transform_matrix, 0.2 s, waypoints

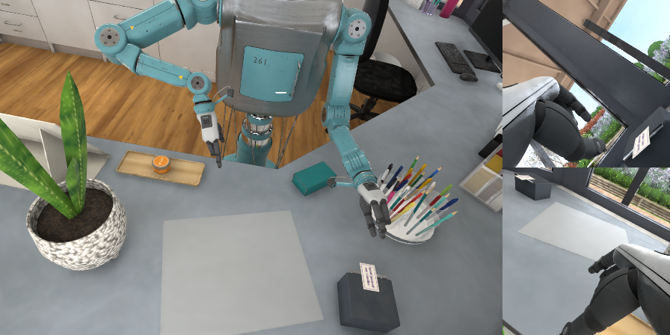R 382 -137 96, -1 34 -94, 100 3 0, 71, tips 15 -12 123, 15 105 124, 6 43 74. L 661 302 151, 82 20 -54, -56 4 -83, 19, tips 15 -23 125, 15 -70 125, 6 -44 74. Base. Camera 1053 -88 773, -67 6 -74, -5 99 12
right matrix: -0.027 1.000 -0.011 0.382 0.938 0.029 0.345 -0.137 0.345 -0.001 -0.939 0.096; gripper: 0.071; thumb: 0.015 -0.012 0.123; index: 0.015 0.105 0.124; middle: 0.006 0.043 0.074
left matrix: 0.145 -0.558 0.817 0.661 -0.979 0.036 0.199 0.302 -0.141 -0.829 -0.541 0.151; gripper: 0.019; thumb: 0.015 -0.023 0.125; index: 0.015 -0.070 0.125; middle: 0.006 -0.044 0.074
base: 0.000 0.000 0.000

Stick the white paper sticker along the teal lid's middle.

right matrix: -0.030 1.000 -0.006 0.382 0.940 0.030 0.339 -0.137 0.339 0.005 -0.941 0.096; gripper: 0.072; thumb: 0.015 -0.011 0.123; index: 0.016 0.106 0.124; middle: 0.006 0.044 0.073
left matrix: 0.145 -0.558 0.817 0.671 -0.979 0.036 0.198 0.300 -0.140 -0.829 -0.542 0.112; thumb: 0.014 -0.023 0.124
base: 0.000 0.000 0.001
